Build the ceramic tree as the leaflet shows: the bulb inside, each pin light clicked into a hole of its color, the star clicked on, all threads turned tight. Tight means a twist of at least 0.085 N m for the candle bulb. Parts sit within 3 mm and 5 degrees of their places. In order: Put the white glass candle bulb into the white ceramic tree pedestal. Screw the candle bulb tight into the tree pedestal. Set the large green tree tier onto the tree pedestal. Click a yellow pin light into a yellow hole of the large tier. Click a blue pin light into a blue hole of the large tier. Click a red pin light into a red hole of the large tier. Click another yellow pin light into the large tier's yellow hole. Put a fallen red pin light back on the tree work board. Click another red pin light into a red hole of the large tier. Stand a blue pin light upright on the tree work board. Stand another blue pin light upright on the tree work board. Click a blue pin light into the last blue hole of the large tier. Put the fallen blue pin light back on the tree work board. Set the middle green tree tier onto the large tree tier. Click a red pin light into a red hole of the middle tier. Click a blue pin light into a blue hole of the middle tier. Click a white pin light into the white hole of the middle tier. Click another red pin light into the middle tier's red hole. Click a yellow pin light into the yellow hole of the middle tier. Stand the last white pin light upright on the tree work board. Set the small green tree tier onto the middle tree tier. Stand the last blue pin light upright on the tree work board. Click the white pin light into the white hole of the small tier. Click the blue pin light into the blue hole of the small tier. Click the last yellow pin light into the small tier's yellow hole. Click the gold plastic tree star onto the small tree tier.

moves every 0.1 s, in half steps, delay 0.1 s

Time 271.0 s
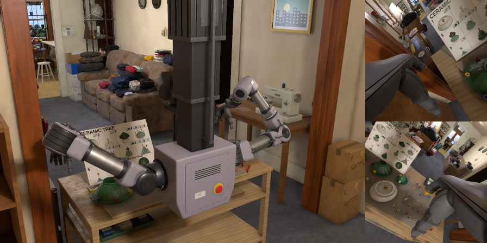C518 R552645691499600500445499583096t515488623i526605624m505606625r484606622l460602603e620655679 L365679633500600500555500417096t515512623i526395624m505394625r484394622l460398603e398607535

hold
B498499503
B494497511
B487494523
B480490536
B475487546
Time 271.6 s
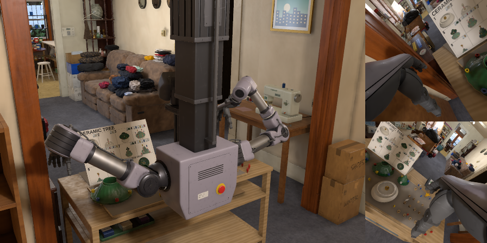C518 R551645690499600500441499581096t515488623i526605624m505606625r484606622l460602603e619655681 L366678625500600500559500419096t515512623i526395624m505394625r484394622l460398603e402607530

B470483556
B466481564
B461479571
B459478575
B457476580
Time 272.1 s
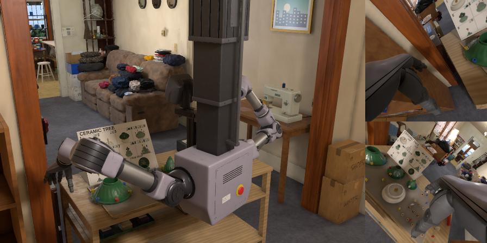C518 R545645688499600500425499566096t515488623i526605624m505606625r484606622l460602603e614655693 L379679583500600500575500434096t515512623i526395624m505394625r484394622l460398603e432607500

B457475582
B457475581
B458476578
B460478574
B463480569
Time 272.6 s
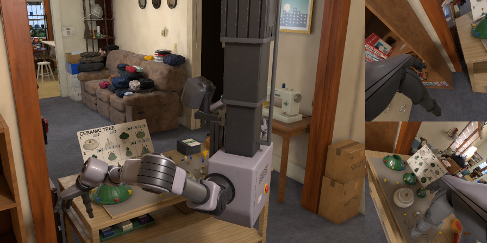C518 R537645682499600500408500539096t515488623i526605624m505606625r484606622l460602603e600655710 L412679531500600500592500461096t515512623i526395624m505394625r484394622l460398603e493607467

B466481563
B472485553
B477488544
B483491532
B489494520
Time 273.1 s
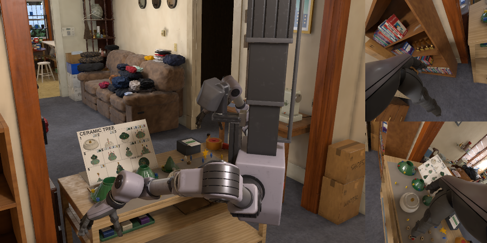C518 R533645678499600500403499522096t515488623i526605624m505606625r484606622l460602603e591655716 L437679507500600500597500477096t515512623i526395624m505394625r484394622l460398603e525607459

hold
hold
hold
hold
hold
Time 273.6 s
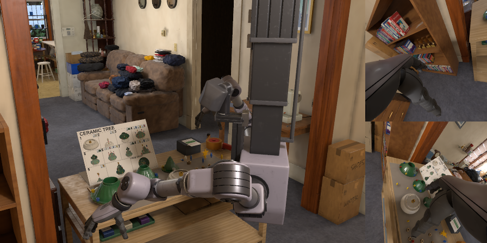C518 R532645677499600499402499520096t515488623i526605624m505606625r484606622l460602603e589655717 L440679505500600500598500479096t515512623i526395624m505394625r484394622l460398603e532607458

hold
hold
R500498500 L500498500
R500494500e500494500 L500494500
R500488500e502486499 L500488500e500488500
R500480500e502478499 L500480500e499480498
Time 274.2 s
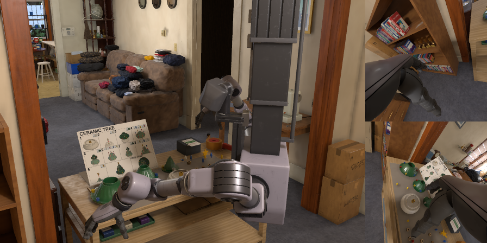C518 R533644677499600499402499520096t515488623i526605624m505606625r484606622l460602603e589655717 L440678505500600500598500479096t515512623i526395624m505394625r484394622l460398603e532606458

R500474500e500474500 L500474500e499474498
R500466500e500466500 L500466500e500466500
R499462498e498462501 L500462500e500462500
R499454498e493458501 L500454500e501454502
R499450498e488458501 L500450500e502450503
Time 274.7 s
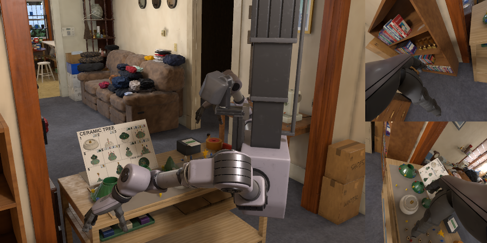C518 R533635677499600499402499520096t515488623i526605624m505606625r484606622l460602603e588645717 L440669505500600500598500480096t515512623i526395624m505394625r484394622l460398603e532596458

R500442500e493456501 L500444500e503444508
R500444500e497454500 L500446500e502446506
R499446498e500454500 L500448500e502450503
R499450498e500454500 L500452500e501452502
R499452498e500454500 L500456500e500456500
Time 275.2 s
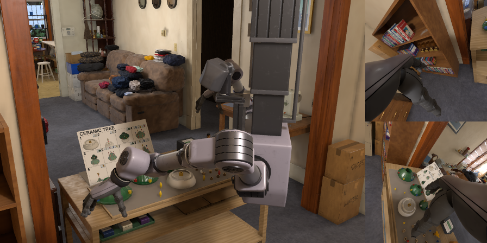C518 R533623678498600499402498520096t515488623i526605624m505606625r484606622l460602603e587635717 L440657505500600500598500479096t515512623i526395624m505394625r484394622l460398603e533585459

R499448498e500454500 L500452500e501452502
R499450498e500454500 L500452500e501452502
R498450497e500454500 L500452500e500454500
R499450498e500454500 L500452500e500452500
R499450498e500454500 L500454500e500454500
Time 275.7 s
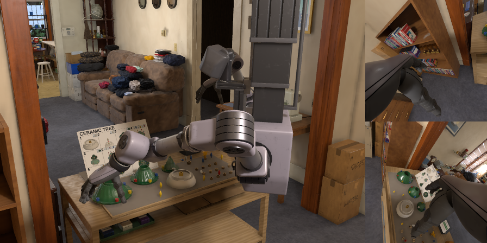C518 R533609677498600499402498520096t515488623i526605624m505606625r484606622l460602603e587621717 L440643505500600500598500480096t515512623i526395624m505394625r484394622l460398603e533570459

R499448498e500454500 L500452500e501452502
R499448498e500454500 L500452500e501452502
R498454497e500456500 L500456500e500456500
R499452498e500454500 L500454500e500454500
R499450498e500454500 L500452500e501454502
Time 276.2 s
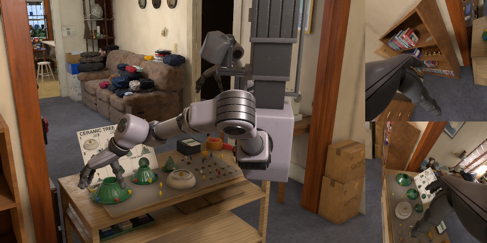C518 R533597677498600499402498520096t515488623i526605624m505606625r484606622l460602603e587608717 L440631505500600500598500480096t515512623i526395624m505394625r484394622l460398603e533557459

R499448498e500454500 L500450500e501452502
R499450498e500454500 L500452500e501452502
R499448498e500454500 L500450500e501452502
R499448498e500454500 L500452500e501452502
R499450498e500454500 L500452500e501452502
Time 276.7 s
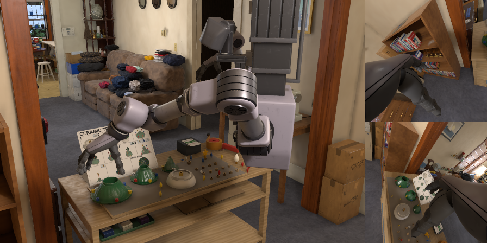C518 R533585678498600499402498520096t515488623i526605624m505606625r484606622l460602603e587598717 L440619505500600500598500480096t515512623i526395624m505394625r484394622l460398603e533547459

R498452497e500454500 L500454500e500454500
R499450498e500454500 L500452500e500454500
R499452498e500454500 L500456500e499456498
R499450498e500454500 L500454500e500452500
R499448498e500454500 L500452500e501452502
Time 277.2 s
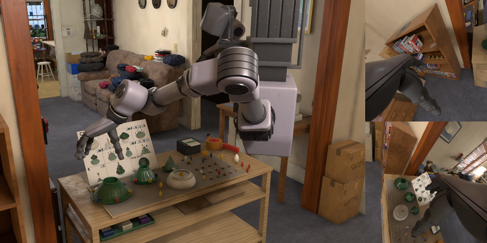C518 R533573678498600499402498520096t515488623i526605624m505606625r484606622l460602603e587585717 L440607505500600500598500480096t515512623i526395624m505394625r484394622l460398603e533535459

R499448498e500454500 L499450498e501452502
R499448498e500454500 L500450500e501452502
R499452498e500454500 L500454500e500454500
R499450498e500454500 L500454500e500452500
R499452498e500456500 L500454500e500454500
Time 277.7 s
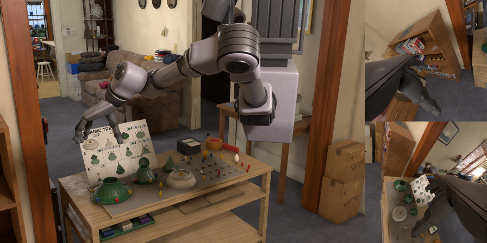C518 R533560678498600499402498520096t515488623i526605624m505606625r484606622l460602603e587573717 L440594505500600500598500480096t515512623i526395624m505394625r484394622l460398603e533522459

R499452498e500454500 L500452500e500454500
R499456498e500454500 L500456500e499456498
R499460498e509452498 L500464500e496462495
R499468498e512458499 L500470500e496470495
R500476500e507470499 L500476500e499476498
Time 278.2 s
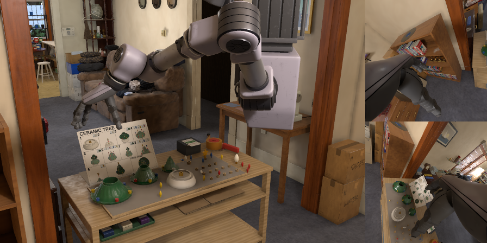C518 R533548677499600499402499520096t515488623i526605624m505606625r484606622l460602603e589558717 L440582505500600500598500480096t515512623i526395624m505394625r484394622l460398603e532509458

R500484500e500484500 L500484500e500484500
R501488502e500490500 L500490500e500490500
R500494500
L500498500
hold
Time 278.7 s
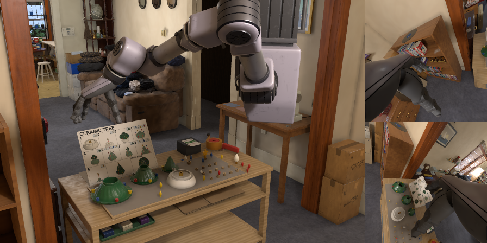C518 R533545677499600499402499520096t515488623i526605624m505606625r484606622l460602603e589556717 L440579505500600500598500480096t515512623i526395624m505394625r484394622l460398603e532507458

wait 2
R500500500
R498502497497500500500
R497504492493502498500
R495506491488504497500
R495506487485504497500
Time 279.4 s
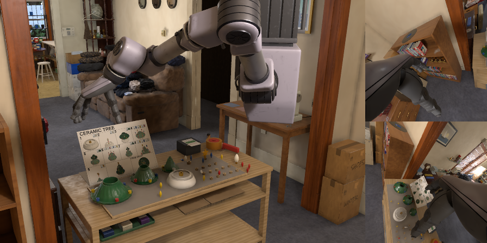C518 R532546676500600496402501521096t515488623i526605624m505606625r484606622l460602603e588556717 L440579505500600500598500480096t515512623i526395624m505394625r484394622l460398603e532507458

R494508482485504497500
R491510479481506495500
R490510477477508493500e493508501
R490510475473508491500e496508501
R491512472470510491500e493510501
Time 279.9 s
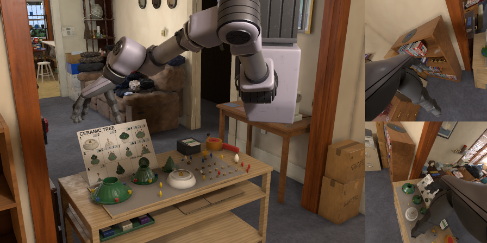C518 R530548670504598479404510525096t515488623i526605624m505606625r484606622l460602603e586558717 L440579505500600500598500480096t515512623i526395624m505394625r484394622l460398603e532507458

R490512467466512489500e486516501
R491510466465514484500e484518500
R490510465462516481500e483518501
R492510463458518479500e484518500
R492510463455520475500e484522500
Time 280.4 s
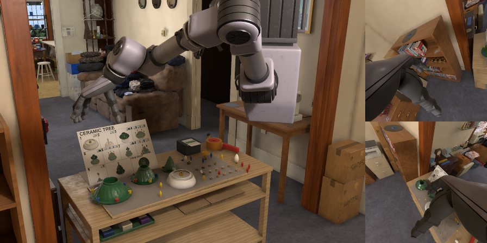C518 R528551659513582445411534531096t515488623i526605624m505606625r484606622l460602603e582563717 L440579505500600500598500480096t515512623i526395624m505394625r484394622l460398603e532507458

R492506463454520470500e484526500
R490504462453522466500e483526498
R492504463452524461500e485528497
R491502466451528454500e486534495
R491500469450528450500e488536494
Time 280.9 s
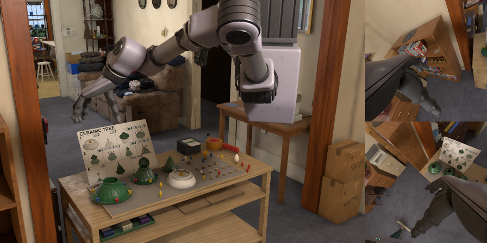C518 R526551648518546413436573524096t515488623i526605624m505606625r484606622l460602603e578570717 L440579505500600500598500480096t515512623i526395624m505394625r484394622l460398603e532507458

R489500473451528444500e491536495
R487500477452528439500e492540493
R485498481451530431500e493542491
R485498484451528424500e497546490
R483500491453526417500
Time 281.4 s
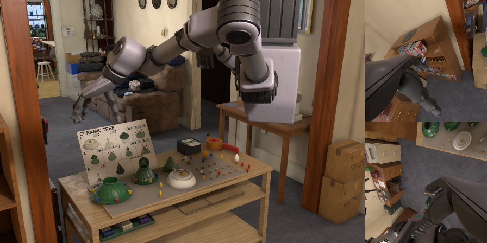C518 R522548642505495400491599495096t515488623i526605624m505606625r484606622l460602603e576581715 L440579505500600500598500480096t515512623i526395624m505394625r484394622l460398603e532507458

R480502498455524413500
R478506502456520408500
R479508506455516401500
R477512510455512398500
R478518517458508391500
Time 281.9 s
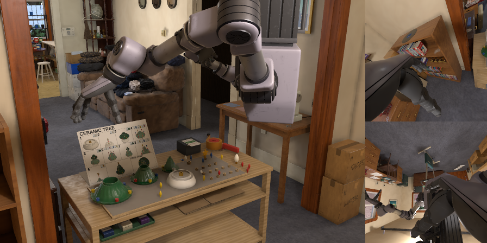C518 R516548643473468409557571458096t515488623i526605624m505606625r484606622l460602603e576592711 L440579505500600500598500480096t515512623i526395624m505394625r484394622l460398603e532507458

R477524523458500391500
R477528526455494388500
R479532529454488386500
R480538533453480385500
R482544539448474386500
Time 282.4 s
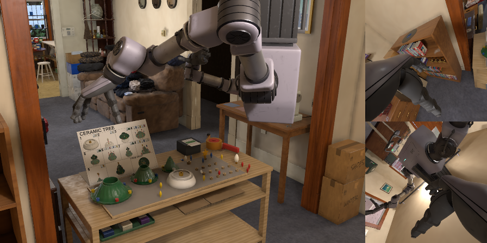C518 R509556650446478419583471452096t515488623i526605624m505606625r484606622l460602603e584603705 L440579505500600500598500480096t515512623i526395624m505394625r484394622l460398603e532507458

R485548542445470391500
R487552545442464390500
R488558550436458393500
R492564555431456402500
R495572562425454404500
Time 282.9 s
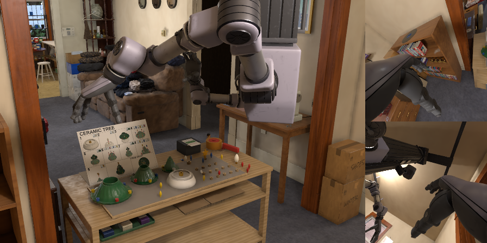C518 R506569661457483411520402508096t515488623i526605624m505606625r484606622l460602603e595614696 L440579505500600500598500480096t515512623i526395624m505394625r484394622l460398603e532507458

R499582564418450409500
R502588567412450417500
R506602566405454422500
R512614567404456426500
R514634563398460428500
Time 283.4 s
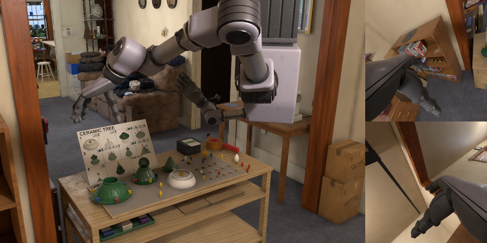C518 R507594681467439428433461563096t515488623i526605624m505606625r484606622l460602603e615620683 L440579505500600500598500480096t515512623i526395624m505394625r484394622l460398603e532507458

R515656552394468423500
R513674526406478419500
R503664495439486419500
R489640470476490425500
R484610460510490431500
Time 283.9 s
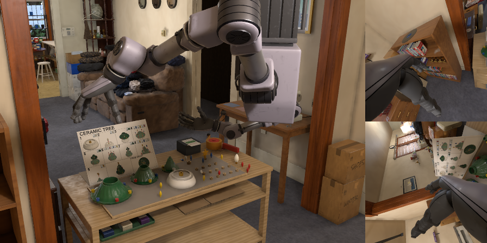C518 R508635687429438466430555546096t515488623i526605624m505606625r484606622l460602603e630618671 L440579505500600500598500480096t515512623i526395624m505394625r484394622l460398603e532507458

R483596455532488437500
R486586460544486440500
R494578469549486446500
R502574480550484448500
R511568489550486450500
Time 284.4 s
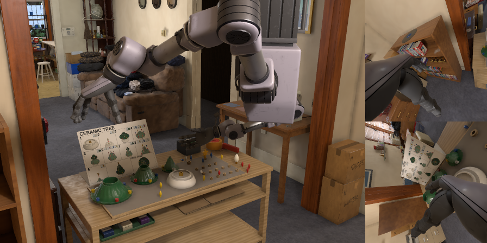C518 R505658677416491447455565561096t515488623i526605624m505606625r484606622l460602603e631618670 L440579505500600500598500480096t515512623i526395624m505394625r484394622l460398603e532507458

R519562498549488452500
R526556507546488451500
R532548515543490454500
R537542522542490457500
R540536525541492458500
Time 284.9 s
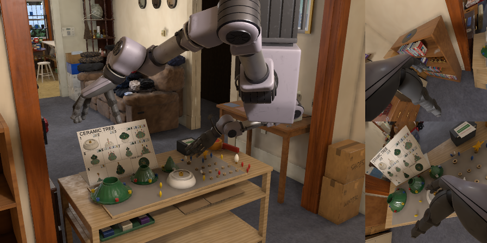C518 R513676679432552448474549583096t515488623i526605624m505606625r484606622l460602603e631618670 L440579505500600500598500480096t515512623i526395624m505394625r484394622l460398603e532507458

R541528529538494460500
R543520529533496461500
R545514531532496462500
R543508532531498465500
R542504531528500468500
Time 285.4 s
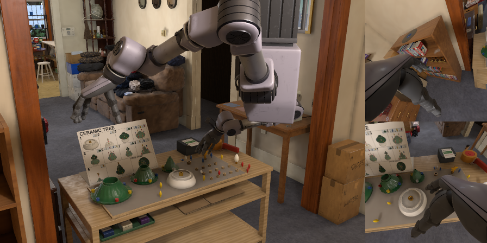C518 R526683688458585468484528595096t515488623i526605624m505606625r484606622l460602603e630619669 L440579505500600500598500480096t515512623i526395624m505394625r484394622l460398603e532507458

R542498528524500469500
R541494529522500470500
R538492526522500473500
R536490523519502475500
R533488520517502476500
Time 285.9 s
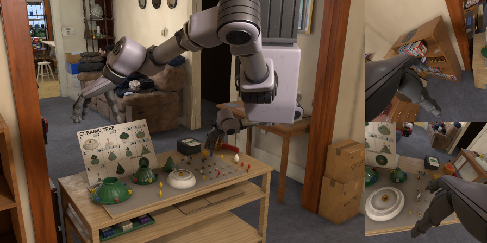C518 R537682696481597486490512599096t515488623i526605624m505606625r484606622l460602603e630619669 L440579505500600500598500480096t515512623i526395624m505394625r484394622l460398603e532507458

R529488518515502480500
R525490513512504483500
R523490513510504484500
R519490511509502488500
R516492508507500489500
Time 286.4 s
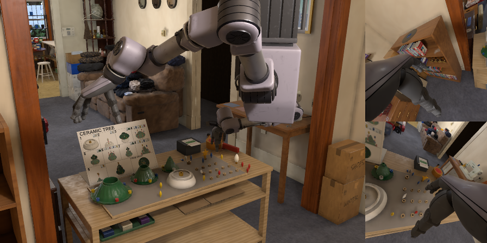C518 R544679700496600497493503600096t515488623i526605624m505606625r484606622l460602603e630620668 L440579505500600500598500480096t515512623i526395624m505394625r484394622l460398603e532507458

R515494506505502491500
R508496504
hold
hold
hold
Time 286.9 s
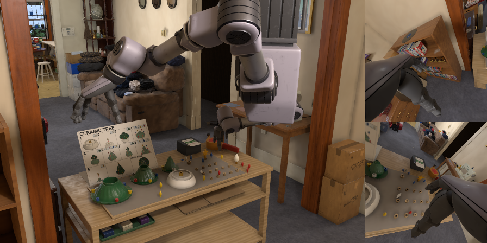C518 R546678701500600500494500600096t515488623i526605624m505606625r484606622l460602603e630620669 L440579505500600500598500480096t515512623i526395624m505394625r484394622l460398603e532507458

hold
Rr500495501
Rr502472499l503485506
Rr505440477l510454501
Rr504441451l513437477
Rr502465451l509453453
Rr500491467l503480459
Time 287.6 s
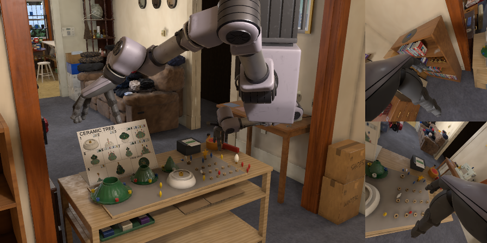C518 R546678701500600500494500600096t515488623i526605624m505606625r489548601l470557604e630620669 L440579505500600500598500480096t515512623i526395624m505394625r484394622l460398603e532507458

Rl500498479
Rr500500494l500499494
R504496505t500503501i500498501m500497500l500501496
R510486515t500506501i499494501m500494500
R518486532t500509501i499491501m500491500
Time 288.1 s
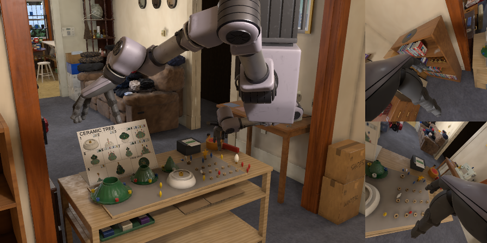C518 R547677702500600500494500600096t515489623i526604625m505605625r489540566l473537561e631616673 L440579505500600500598500480096t515512623i526395624m505394625r484394622l460398603e532507458

R528508549t500510500i499490500m500489500
R539536563502500499500t500510500i499490500m500489500
R548552577t500511500i499490500m500489500
R552556586t500511500i499490500m500489500
R553556590t500512500i499489500m500489500
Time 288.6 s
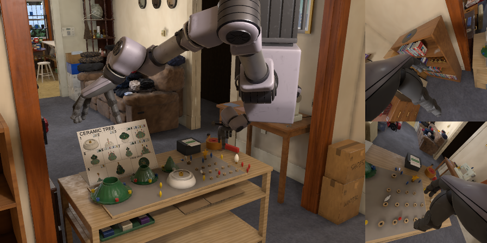C518 R556684717500600500494500600069t515505624i524588626m505588625r489540566l473538560e630595693 L440579505500600500598500480096t515512623i526395624m505394625r484394622l460398603e532507458

R556556588i500497500m500497500l500500499
R555558586t500499500m500499500
R554556588t499500500i500499500m500498500
R551556585t500503500
R547550580t501523497i499488499m500490498r500500498l500500499
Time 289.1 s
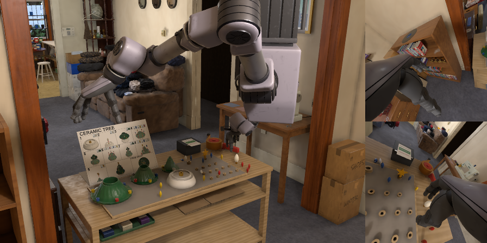C518 R570699740500600500494500600055t515512624i524582626m505581625r489540566l473538559e629597692 L440579505500600500598500480096t515512623i526395624m505394625r484394622l460398603e532507458

R537542567t500501500i500499500m500498500r500500501l500500501
R529536553t500497500i500499500r500500501l500500501
R522532538i500503500r500500501
R516526523i500501500
R506514511
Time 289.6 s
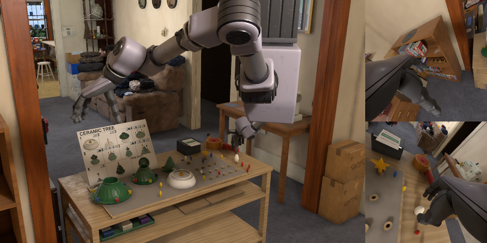C518 R579709755500600500494500600047t515516624i523578625m505578625r489540566l473538560e625607688 L440579505500600500598500480096t515512623i526395624m505394625r484394622l460398603e532507458

hold
hold
R500500500
hold
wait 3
R500516500
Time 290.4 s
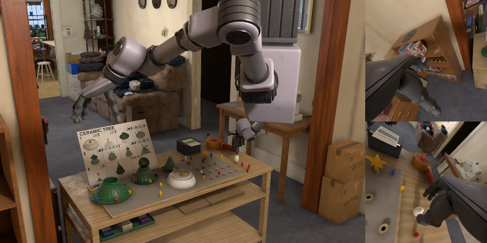C518 R579710756500600500494500600048t515515624i523578625m505578625r489540566l473538560e624608687 L440579505500600500598500480096t515512623i526395624m505394625r484394622l460398603e532507458

R501534502
R500542500
R500540500
R500534500500500500500
R500526500
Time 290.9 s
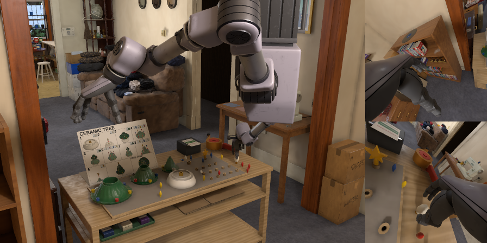C518 R579718757500600500494500600048t515515624i523578625m505578625r489540566l473538560e620617682 L440579505500600500598500480096t515512623i526395624m505394625r484394622l460398603e532507458

R500514503
R500506500
hold
hold
Rt500504500i500496500m500496500
Rt500505500i500495500m500495500
